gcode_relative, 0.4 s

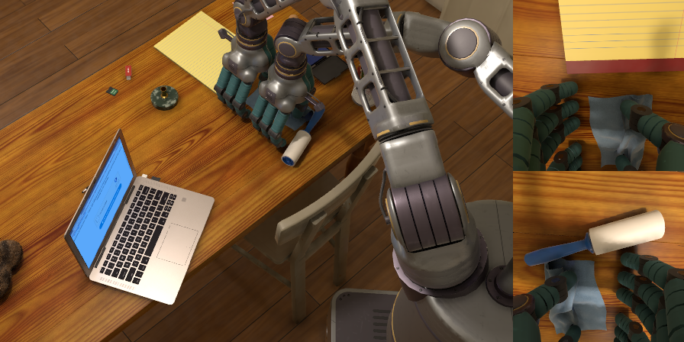R 596 456 29, 1 0 -100, -76 66 0, 74, tips 0 -55 232, 37 51 234, 0 48 234, -37 47 235. L 690 562 29, 1 0 -100, 76 -65 0, 76, tips 0 55 232, 37 -49 235, 0 -49 234, -37 -49 234. Camera -635 497 1679, 54 2 -84, 6 -100 2

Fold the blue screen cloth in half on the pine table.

T1 G91 G1 X2.5 Y-1.6 Z0.0 A0.0 B0.0 C0.0 S84.1
T1 M100 (thumb) 0.0 2.2 -0.9
T1 M100 (middle) 0.0 1.5 0.0
T2 G91 G1 X1.1 Y-0.8 Z0.0 A0.0 B0.0 C0.0 S82.0
T2 M100 (thumb) 0.0 -1.2 0.6
T2 M100 (ring) 0.0 -1.3 0.8
